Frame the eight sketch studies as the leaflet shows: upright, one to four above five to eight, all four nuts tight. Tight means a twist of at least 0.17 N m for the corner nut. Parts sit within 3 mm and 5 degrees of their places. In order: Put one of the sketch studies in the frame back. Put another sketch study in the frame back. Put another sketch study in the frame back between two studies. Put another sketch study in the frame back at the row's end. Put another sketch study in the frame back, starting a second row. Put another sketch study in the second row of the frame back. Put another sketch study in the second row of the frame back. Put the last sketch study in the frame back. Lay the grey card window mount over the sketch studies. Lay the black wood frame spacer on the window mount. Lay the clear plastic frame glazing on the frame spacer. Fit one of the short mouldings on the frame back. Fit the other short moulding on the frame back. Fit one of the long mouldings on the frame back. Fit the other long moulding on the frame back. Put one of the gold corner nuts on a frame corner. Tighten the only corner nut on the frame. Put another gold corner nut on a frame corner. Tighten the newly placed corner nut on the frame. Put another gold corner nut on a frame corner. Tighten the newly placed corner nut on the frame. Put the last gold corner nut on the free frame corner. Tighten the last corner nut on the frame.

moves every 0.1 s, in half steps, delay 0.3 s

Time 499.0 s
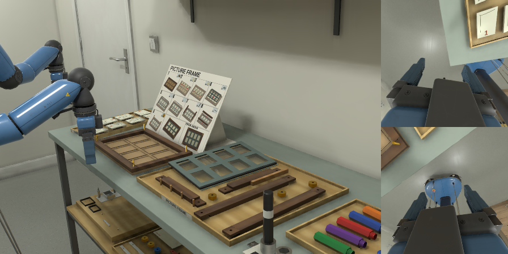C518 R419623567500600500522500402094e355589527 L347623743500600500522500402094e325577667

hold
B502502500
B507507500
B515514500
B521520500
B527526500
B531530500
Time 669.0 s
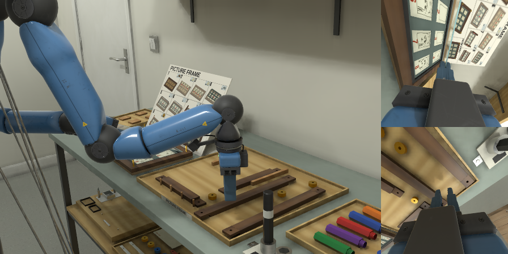C518 R519635513500600499499499400017e441594516 L444629625577543548536409522002e320595613

L498502502
hold
hold
hold
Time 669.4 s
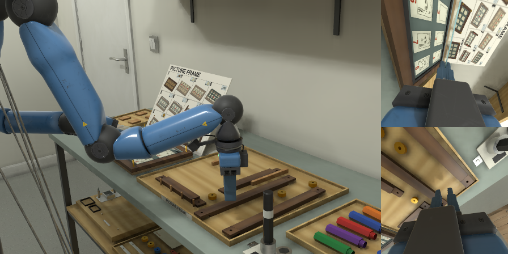C518 R519635513500600499499499400017e441594516 L443629626577542547536409522002e320595613

L500502500500500502514
L500502500500500502508
L500502500498500504517
hold
L500500500496500506511
L500502500495500508500
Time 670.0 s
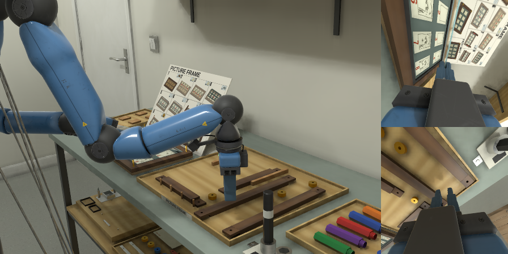C518 R519635513500600499499499400017e441594516 L443630626577543547537410522011e320595613

L500504500495500508523
L500506500493500511500
L500506500491500513506
L500506502491500515500
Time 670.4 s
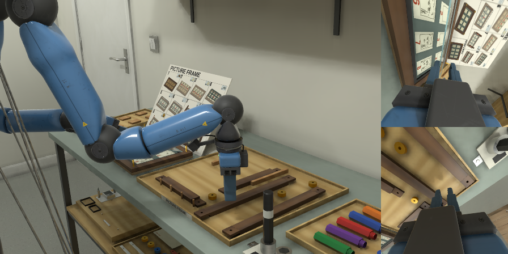C518 R519635513500600499499499400017e441594516 L443631626575548546541412525033e321595612

L500508502491500515500
L498510500491500515500
L498512498489500515500
L498512498489500515500
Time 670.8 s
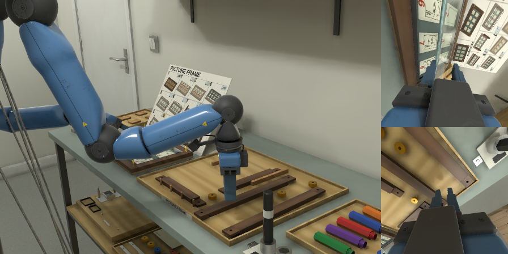C518 R519635513500600499499499400017e441594516 L443632626569558542550419530041e323596610

L498514498491500517504
L498514496491500517500
L498512496491500515500
L496512498491500513500
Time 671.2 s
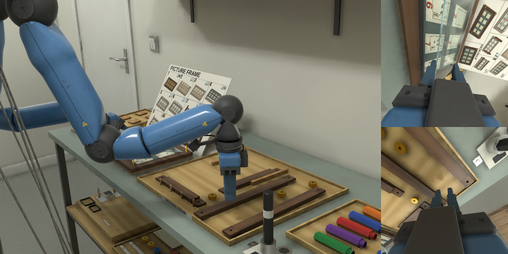C518 R519635513500600499499499400017e441594516 L443635626562569537559428536041e326597609

L496512498491500513500
L496512498491500513497
L496512496493500513500
L496510496493500511500
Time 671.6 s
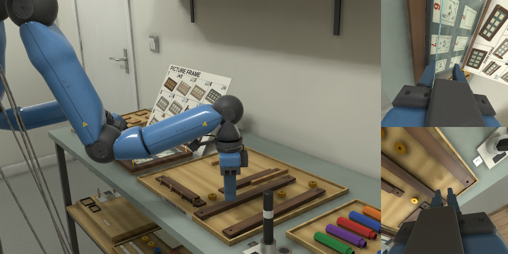C518 R519635513500600499499499400017e441594516 L442638625554578532566437541045e330598608

L498510498493500511500
L498508500495500510500
L500496500502500498500
L502494502
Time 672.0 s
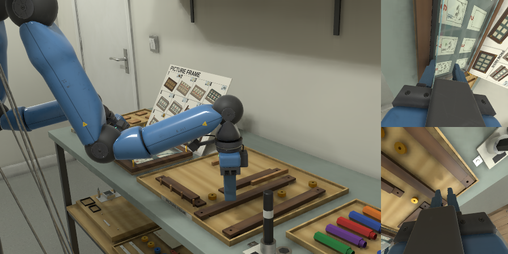C518 R519635513500600499499499400017e441594516 L441641624546584527572446544043e334599607

hold
hold
L502498502500500500500
hold
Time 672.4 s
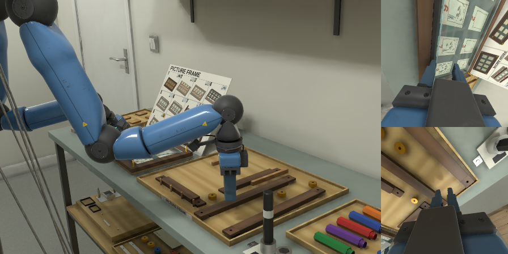C518 R519635513500600499499499400017e441594516 L441641624546585527572447544043e334599607

L500500500
L500502500500500500500
L498502498
L496502498
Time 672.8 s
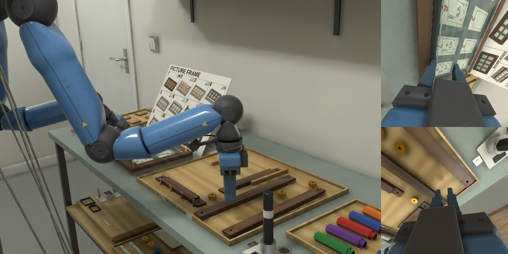C518 R519635513500600499499499400017e441594516 L441641624546585527572447545043e335599607

L496502496
L496502496
L494500496
L494500496
